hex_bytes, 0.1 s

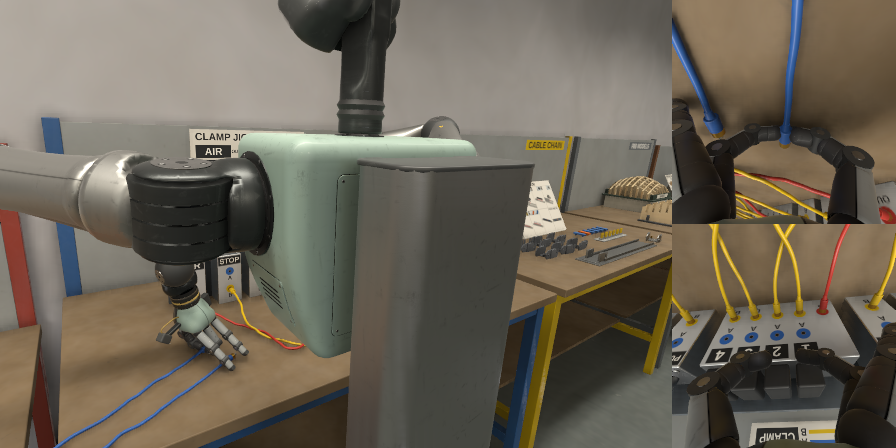R -56 367 1194, -19 93 32, -84 1 -54, 24, tips 0 -22 128, 23 103 129, 0 20 130, -23 103 129. L -287 526 813, 17 96 20, -88 5 46, 7, tips 0 15 128, 23 -101 130, 0 -10 130, -23 -102 130. Base. Camera 527, 1 25 97, 100 -4 0

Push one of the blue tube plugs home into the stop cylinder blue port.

85A8438657D183D7D4D578008257FF8008008008007DC800800800800800800800800800800FFF800800800800800800800800800800800800800800800
